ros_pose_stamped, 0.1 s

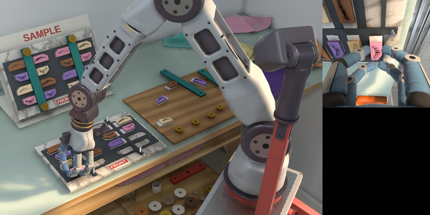R 765 188 39, 12 16 -98, -90 43 -4, 20, tips 18 -17 147, 18 18 147, -18 11 144, -18 -9 144. Base. Camera 94 1056 1051, 34 -73 -59, -89 -46 5
pose: {position: {x: 0.7646, y: 0.1878, z: 0.0388}, orientation: {x: -0.534, y: 0.840, z: 0.038, w: 0.094}}
gripper: {position: 0.0196}
thumb: {thumb_x: 0.0184, thumb_y: -0.0175, thumb_z: 0.1465}
index: {index_x: 0.0184, index_y: 0.0181, index_z: 0.1466}
middle: {middle_x: -0.0184, middle_y: 0.0111, middle_z: 0.1440}
ring: {ring_x: -0.0184, ring_y: -0.0086, ring_z: 0.1437}
base: {forward: 0.0000, left: 0.0000, turn_left: 0.000}

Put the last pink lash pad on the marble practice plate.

pose: {position: {x: 0.7622, y: 0.1835, z: 0.0375}, orientation: {x: -0.533, y: 0.840, z: 0.038, w: 0.094}}
gripper: {position: 0.0046}
thumb: {thumb_x: 0.0184, thumb_y: -0.0130, thumb_z: 0.1445}
index: {index_x: 0.0184, index_y: 0.0116, index_z: 0.1441}
middle: {middle_x: -0.0184, middle_y: 0.0113, middle_z: 0.1442}
ring: {ring_x: -0.0184, ring_y: -0.0096, ring_z: 0.1437}
base: {forward: 0.0001, left: 0.0001, turn_left: 0.000}
